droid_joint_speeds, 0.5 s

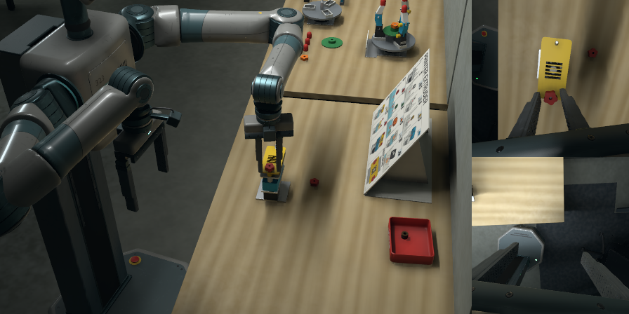R joints 115 63 -83 130 -62 104 -108, 396 -300 363, 0 0 -100, 0 -100 0, 128. L joints 85 30 -88 113 86 -92 -162, 524 103 138, 0 0 -100, 90 43 0, 39. Torso joints 758. Base. Camera 1057 -1227 1333, -34 70 -63, 92 40 -5

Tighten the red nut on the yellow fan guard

[0.00, 0.00, 0.00, 0.00, 0.00, 0.00, 0.00, 0.00, -0.06, 0.00, 0.08, 0.00, -0.03, -0.06, 2.03, 0.69, 0.000, 0.000, 0.000, 0.000]
